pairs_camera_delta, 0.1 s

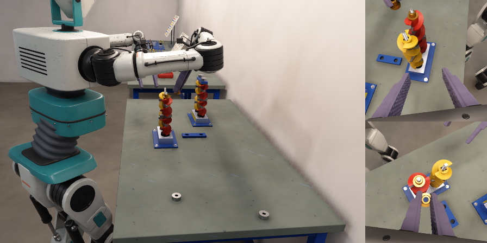R -22 -145 1350, -41 75 51, 48 -29 83, 17. L -166 -177 1504, 22 96 -19, -89 12 -43, 67. Base. Camera 629, 5 -93 -37

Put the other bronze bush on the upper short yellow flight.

R: position x=-29 y=-27 z=+30 rotation rx=+0.4 ry=+0.1 rz=+0.3 grip=-9 | L: position x=+0 y=+0 z=+0 | base forward=+0 left=+0 turn_left=+0.0
